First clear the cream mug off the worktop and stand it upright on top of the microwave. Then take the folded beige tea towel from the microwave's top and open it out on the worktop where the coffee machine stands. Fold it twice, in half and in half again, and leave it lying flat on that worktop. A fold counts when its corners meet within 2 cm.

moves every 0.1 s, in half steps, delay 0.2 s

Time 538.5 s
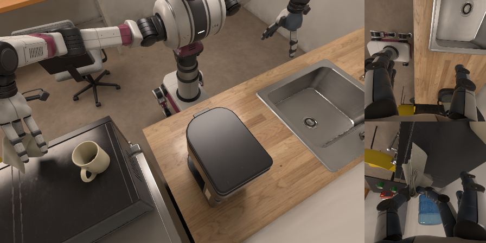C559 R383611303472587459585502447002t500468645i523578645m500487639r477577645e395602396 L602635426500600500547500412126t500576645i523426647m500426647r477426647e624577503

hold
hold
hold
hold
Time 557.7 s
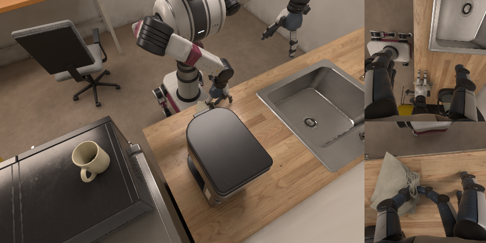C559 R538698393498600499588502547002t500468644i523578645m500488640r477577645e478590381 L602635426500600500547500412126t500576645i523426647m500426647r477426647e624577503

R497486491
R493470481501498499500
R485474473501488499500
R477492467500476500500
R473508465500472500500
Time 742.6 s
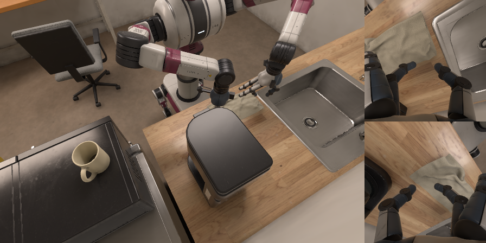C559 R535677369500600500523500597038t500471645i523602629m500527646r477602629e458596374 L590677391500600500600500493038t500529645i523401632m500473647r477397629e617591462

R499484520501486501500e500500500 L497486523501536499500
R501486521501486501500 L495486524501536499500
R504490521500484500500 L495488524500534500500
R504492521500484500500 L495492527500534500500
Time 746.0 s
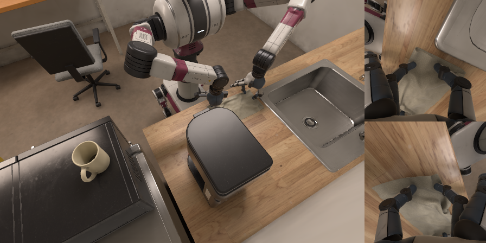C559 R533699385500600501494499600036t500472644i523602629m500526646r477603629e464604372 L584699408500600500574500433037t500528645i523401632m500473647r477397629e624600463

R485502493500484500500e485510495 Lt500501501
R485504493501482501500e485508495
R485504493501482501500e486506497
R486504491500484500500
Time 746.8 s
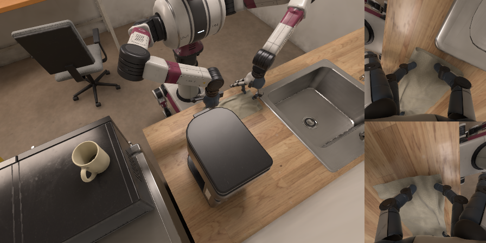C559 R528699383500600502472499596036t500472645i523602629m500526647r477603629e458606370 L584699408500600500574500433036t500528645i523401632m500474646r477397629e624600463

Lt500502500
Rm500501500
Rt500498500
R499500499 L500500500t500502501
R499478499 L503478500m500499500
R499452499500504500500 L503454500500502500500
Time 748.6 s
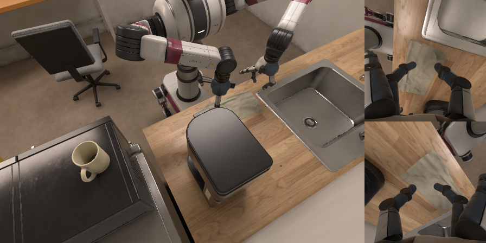C559 R536671378500600500521500598037t500472645i523602629m500526647r477603629e460591377 L589671403499600500563500422038t500529645i523401632m500473647r477397629e624591471

R500500500
hold
hold
hold
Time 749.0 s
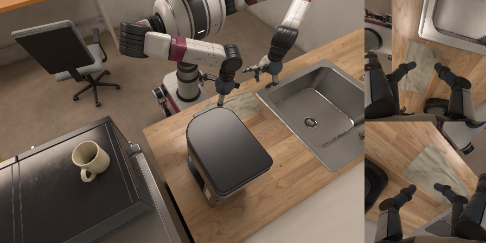C559 R539669377500600500529500596037t500472645i523602629m500526647r477603629e463590378 L590669401499600500562501421038t500529645i523401632m500473647r477397629e623591471

R500512489500514500500t500501500m500499500e502508496 L499510487501496499500t500499500i500496497
R503524477500528500500t500504499i500498502m500494499r500498502e504514493 L501518477501492499500t500495499i500497497m500506499r500502502
R504530472500534500500t500501500i500501500m500499500r500500499e506512495 L501526472500488500500t500498500i500497497m500502500r500501500
R504532475500534500500t500501500e510510496 L504528475500488500500t500496499i500499499m500505499r500501501
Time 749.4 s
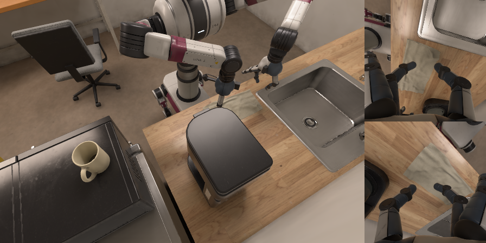C559 R539670376500600500533500594037t500472645i523602629m500526647r477603629e463590378 L590669400500600500563500422038t500529645i523401632m500473647r477397629e623591470

R503532477500534500500e510516493 L502530479500488500500t500501500i500499499m500499500r500499499
R502536479500532500500r500504497e510516493 L500534483500490500500t500501500
R502538476500532500500r500504496 L499538484500490500500t500501500
R502538476499532499500 L502536487500488500500
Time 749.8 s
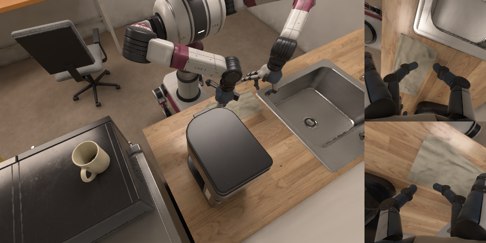C559 R540677370500600501558500581034t500473645i523602630m500524646r477599632e465593376 L591676395500600501570501428032t500526645i523398630m500477646r477398629e621594464

R501540480499532499500r500501499 L502538493499488501500
R501544480500528500500 L500542497499490501500e506526489
R502546479500516500500 L499548499
R501548480500506500500 L501550499
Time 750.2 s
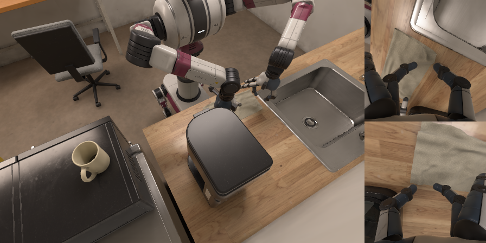C559 R540686366500600500576500565034t500473645i523601630m500525646r477603629e467597375 L591684392499600501575501434033t500526645i523398629m500475646r477397629e620597460

R500544486 L500546500500500500500
R500540492 L499540501
R500532494 L500532500
R500522497 L500522500
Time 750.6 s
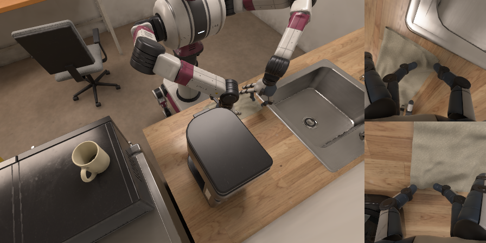C559 R541696362500600501579500561034t500473645i523601630m500525646r477603629e470602374 L591695392499600501576502436033t500526645i523398629m500475646r477397629e621603458

R500512500 L500510500
hold
hold
R501508501t500504500m500497500 Lt500496500m500503500
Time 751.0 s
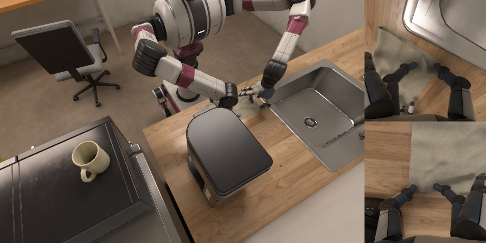C559 R541699361500600500579500561033t500473645i523601630m500525646r477603629e471604373 L591698392499600501576501436033t500526645i523398629m500475646r477397629e621605456

R503508503m500496500 Lt500495500m500504500
R503508503
R503508503t500504500m500496500 Lt500495500m500504500
R504508504t500504500m500496500 Lt500496500m500504500
Lt500496500
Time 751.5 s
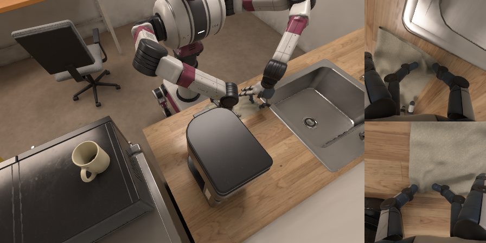C559 R541699362500600500579500561028t500476645i523601630m500521646r477603629e472604373 L591698392499600501576501436027t500523645i523398629m500478646r477397629e621605457

R504508504501500499500t500504501m500496501 Lt500496500m500504500
Lt500496500m500504500
R504508504t500504501m500496501 Lt500496500
R504508504t500504500m500495500 Lt500496500m500504500
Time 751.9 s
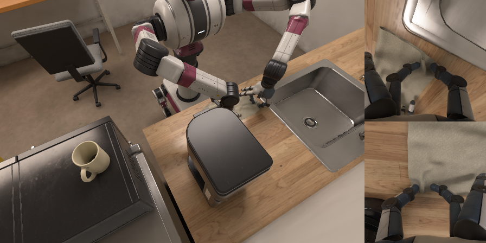C559 R542699362500600500579500561021t500479644i523601630m500517646r477603629e473604373 L591698392499600501576501436019t500519645i523398629m500482646r477397629e621605457

Rt500505500m500495500 Lt500496500m500504500
R503508503t500505500m500495500e497508497 Lt500496500m500504500
R504508504m500495500e497508497 Lt500496500m500504500
Rt500504500m500495500e500508497 Lt500496500m500504500
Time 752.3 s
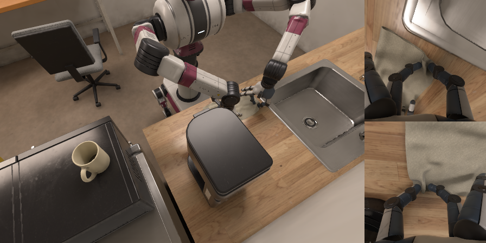C559 R543699363500600500579500561012t500483645i523601630m500512646r477603629e473604374 L591698392499600501576501436011t500514645i523398629m500486646r477397629e621605457

R501508504t500504500m500495500 Lt500496500m500504500
R500506503m500495500 L500498500t500496500m500505500
R497496506t500498501m500495500 L497490503t500496500m500505500
R495484510t500505498i500500499m500491496r500498502 L497480506t500495500m500506500
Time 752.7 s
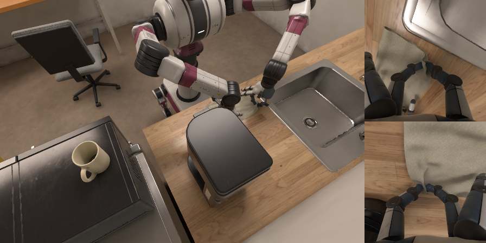C559 R543699363501600500579500561004t500487644i523601630m500508647r477603629e473605373 L591698392499600501576501436003t500510645i523398629m500490647r477397629e621605457

R493466515t500511495i500497502m500483491r500494505 L493466513t500494500m500507500
R491452522t500517492i500494505m500477486 L487458518t500494499m500508499
R489452527i500494505r500494505 L485458522t500493497m500510495r500501501
R488460525i500495503r500494505 L488464519t500486494i500505504m500521490r500505504
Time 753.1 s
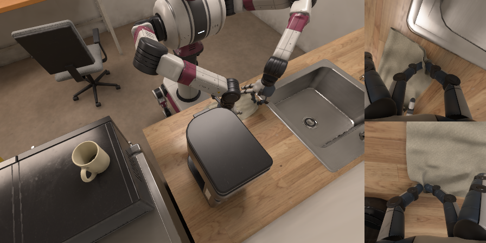C559 R543695365501600500579499561000t500487645i523599633m500505647r477601630e471602374 L590694394499600501576501436001t500509646i523398629m500491649r477397629e621602458

R493476515i500496502r500494505 L494480511t500481490i500506505m500529483r500506505
Rt500516493i500497502r500493505 Lt500480490i500506505m500531483r500506505
Ri500493504 L500500500i500506505r500506505
Li500506505r500506505
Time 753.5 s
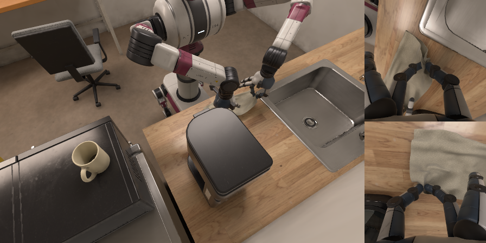C559 R540687370501600500579499561000t500488644i523590639m500505646r477594636e468595376 L587687397499600500576501436000t500508646i523401632m500491649r477401632e622597462

Ri500495503r500497502 Li500507505r500507505
Ri500496502r500496502 Li500507504r500507504
Ri500496502 Li500507504r500506504
Li500507504r500506504
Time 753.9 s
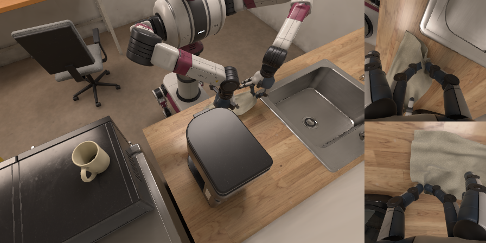C559 R540687370501600500579499561000t500488644i523584642m500505646r477589640e468595376 L587687398499600501576501436000t500508646i523408638m500491649r477407637e622597462

Ri500497501r500497502 Li500507504r500507504
Rr500496502 Li500506503r500504502
Ri500498501
Ri500498501r500498501 Li500503501r500501500
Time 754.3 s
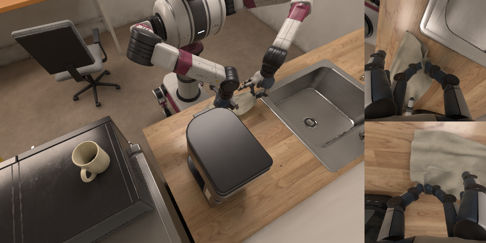C559 R540687370500600500579499561000t500488644i523580644m500505646r477585642e468595376 L587687397499600501576501436000t500508646i523416642m500491649r477415642e622597462

Rr500498501 Li500503501r500502501
Lr500503501
Lr500503501
Lr500503501
Lr500502501
hold
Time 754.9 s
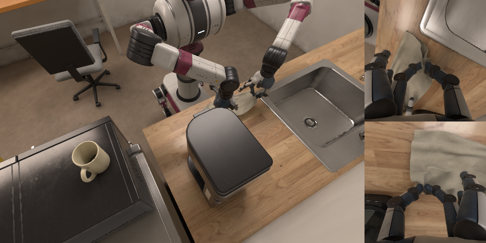C559 R540687370500600500579499561000t500488644i523578645m500505646r477580645e468595376 L587687397499600501576501436000t500508646i523422645m500491649r477421644e621597462

hold
hold
hold
hold
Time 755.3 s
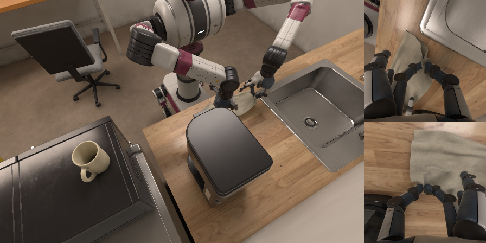C559 R540687370500600500579499561000t500488645i523578645m500505646r477580645e468595376 L587687397499600501576501436000t500508646i523422645m500491649r477422645e621597462

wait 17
R505508490 L505518490
R507516485 L509536480
R509522483e509522492 L510546479
R506520489 L507542485
R503516494 L504532493
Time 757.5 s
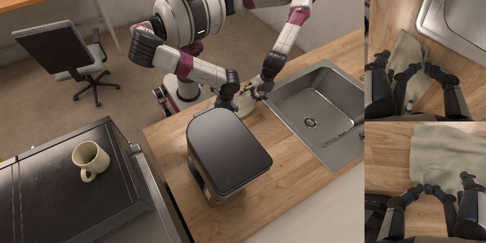C559 R541689368500600501579499561000t500488645i523578645m500505646r477580645e469597376 L589692395499600501576502436000t500508646i523422645m500491649r477422645e621600460

R501510499 L501522499t500481490m500530483
Lt500487493i500493497m500522488r500494497
L500504500t500499497i500486492m500506495r500485491
Lt500508499i500481489m500495498r500482490
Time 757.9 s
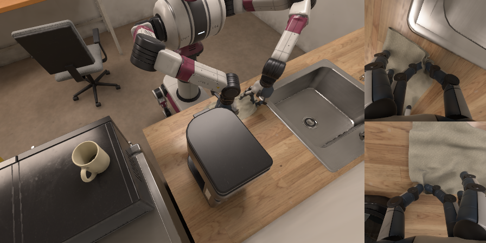C559 R542692367500600500579499561000t500488645i523578645m500505646r477580645e470600375 L589698394499600501576502436000t500508646i523422645m500491649r477422645e621604457

L500502500t500509499m500493498r500483489
Lt500510500i500488491m500492499r500487490
Lt500508500i500493494m500495500
Lt500506500m500499500
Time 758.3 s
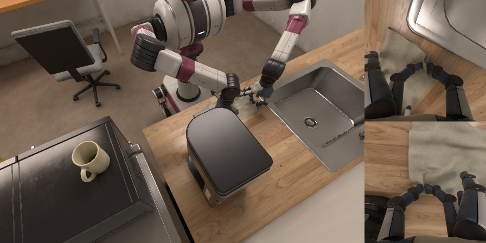C559 R542692367500600500579499561000t500488645i523578645m500505646r477580645e470600375 L589698393499600501576501436006t500513645i523405635m500488646r477405635e621604457

hold
Lt500502500
Lt500495499i500501501m500507498r500502502
Lt500489497i500506505m500514495r500505504
Lt500499500i500499500m500501500r500499500
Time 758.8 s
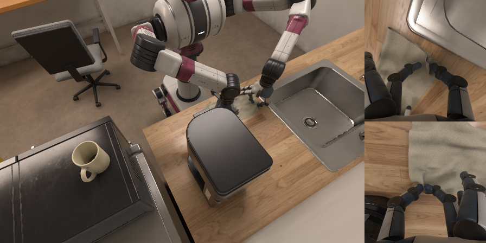C559 R542692367500600500579499561000t500488645i523578645m500505646r477580645e470600375 L589698393499600501576501436018t500520645i523398630m500484646r477398629e621604457

Lt500496499i500501501m500505499r500501501
Lt500494499i500506504m500507498r500505504
Lt500496499i500506505m500506498
Lt500498500i500506505m500502500r500506505
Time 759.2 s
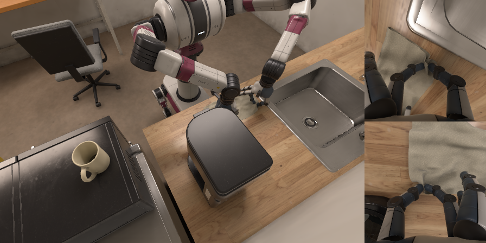C559 R542692367500600500579499561000t500488645i523578645m500505646r477580645e470600375 L589698393499600501576501436006t500515643i523400631m500491644r477399630e621604457

L500496500i500507504m500500501r500507505
L500492500t500501501i500505503m500499501r500507504
L500490500i500502501m500498501r500503502
L500490500i500498499r500499499
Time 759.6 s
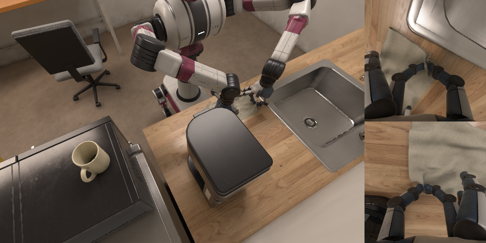C559 R542692367500600500579499561000t500488645i523578645m500505646r477580645e470600375 L589698393499600501576501436002t500513643i523407637m500494644r477406636e621604457

Li500496497m500498501r500495497
Li500495497r500495497
Li500495496r500495496
Li500496497r500496497
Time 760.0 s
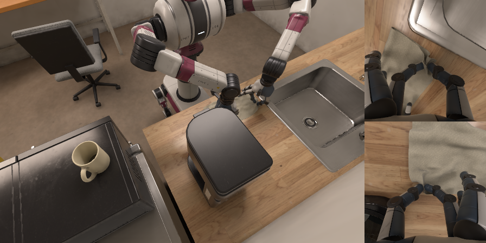C559 R542692367500600500579499561000t500488645i523578645m500505646r477580645e470600375 L589696393499600501576501436004t500514644i523408637m500492645r477408637e621603458

Lt500501500i500497497r500497497
Li500497498m500499501r500497498
Lt500499500i500497498m500501500r500497498
Lt500494498i500500501m500508496r500500501
Lt500489496i500504503m500516492r500504503
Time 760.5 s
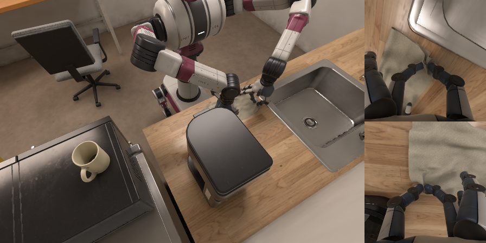C559 R542692367500600500579499561000t500488645i523578645m500505646r477580645e470600375 L589696393499600501576501436006t500514644i523402633m500491646r477402633e621603458

Lt500497501i500498498m500502501r500497497
Lt500501501m500499501r500496496
Lt500494498i500495496m500509497r500499499
Lt500487494i500501500m500519490r500506505
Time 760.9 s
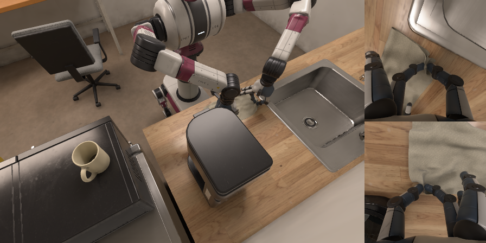C559 R542692367500600500579499561000t500488645i523578645m500505646r477580645e470600375 L589696393499600501576501436000t500512644i523405635m500494645r477403634e621603458

Lt500485493i500505504m500522488r500506505
Li500507505r500506505
Li500507505r500507505
Li500507505r500507504
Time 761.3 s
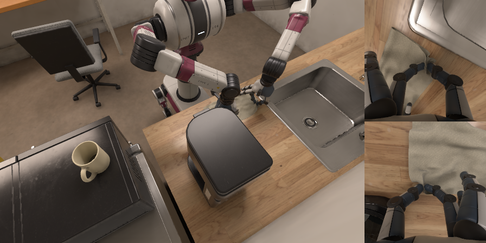C559 R542692367500600500579499561000t500488645i523578645m500505646r477580645e470600375 L589696393499600501576501436000t500512644i523403634m500495645r477403634e621603458

Li500507504r500507504
L500498500i500506504r500507504
R500494500 L500488500r500507504
R500486500 L499478499i500504502r500507504
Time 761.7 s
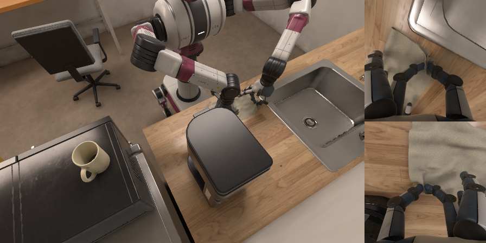C559 R542692367500600500579499561000t500488645i523578645m500505646r477580645e470600375 L589696393499600501576501436000t500512644i523411640m500495645r477412639e621603458

R500478500 L497468500i500502501r500507503
R500472500 L497462500r500505502
R500468500 L499460499i500502501
R500470500 L499464499
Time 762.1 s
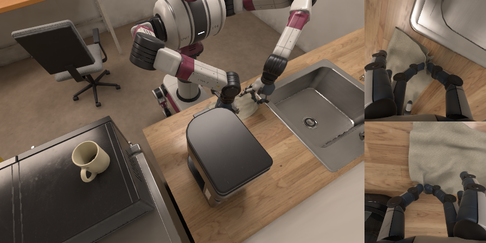C559 R542690367501600500579499561000t500488645i523578645m500505646r477580645e470598375 L589692393499600501576501436000t500512644i523417643m500495645r477419644e621601459

R500482500 L499478499
hold
L500500500i500501500
hold
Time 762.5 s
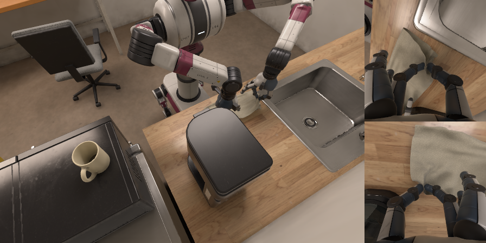C559 R542684367501600500579499561000t500488645i523578645m500505646r477580645e469596376 L589685393499600501576501436000t500512644i523418644m500495645r477422645e620598460

Li500501500
Li500503501
R500494500 L500494500
R503458500 L503456500
R506418500e487470512 L506414500
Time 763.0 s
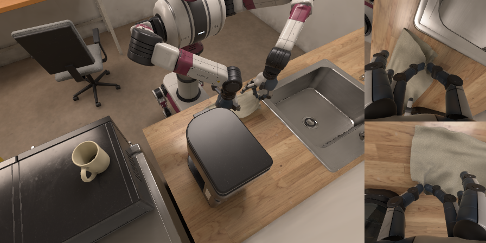C559 R542684367500600500579499561000t500488645i523578645m500505646r477580645e469596376 L589685393499600501576501436000t500512644i523420644m500495645r477422645e620598460

R506398500e488464517 L507394499
R506396497e494464520 L507394496
R509400495e499468520 L509398492
R513398490e504470521 L512396486
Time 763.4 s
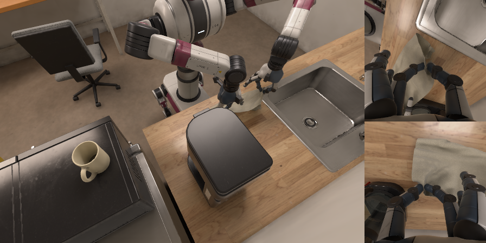C559 R543669367501600500579499561000t500488645i523578645m500505646r477580645e467590379 L590669393499600500576501435000t500512644i523422645m500495645r477422645e619591464

R515398483e515474522 L515396481
R521402472e531482521 L521402472
R529408458e546490520 L527410458
R532414450e562500519 L531416449
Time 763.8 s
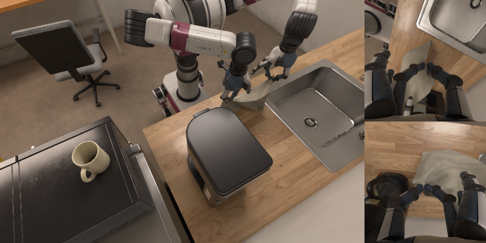C559 R545650365501600500579499561000t500488645i523578645m500505646r477580645e468584383 L592650391499600501576501435000t500512644i523422645m500495645r477422645e616585466

R534422446e576510522 L533420444
R534430446e591522527 L533430444
R525456462 L524456461
R510486485
